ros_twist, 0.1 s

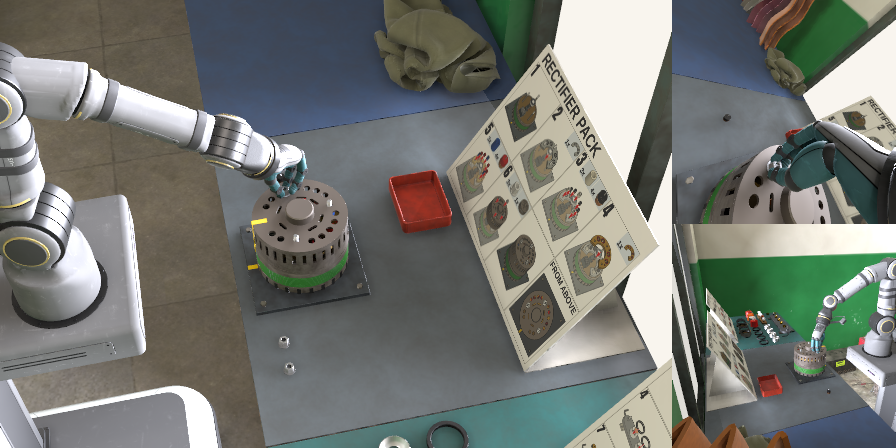R 433 45 131, 0 -1 -100, 85 53 0, 4, tips 13 30 104, 20 46 105, 6 47 104. Base. Camera 315 -1001 1279, 12 64 -76, 98 -21 -2

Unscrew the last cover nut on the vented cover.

twist: {linear: {x: -0.005, y: 0.006, z: 0.000}, angular: {x: -0.01, y: -0.01, z: 1.12}}
gripper: {position: 0.002}
thumb: {thumb_x: 0.000, thumb_y: 0.000, thumb_z: 0.000}
index: {index_x: 0.000, index_y: 0.000, index_z: 0.000}
middle: {middle_x: 0.000, middle_y: 0.000, middle_z: 0.000}
cmd_vel: {linear: {x: 0.000, y: 0.000}, angular: {z: 0.00}}
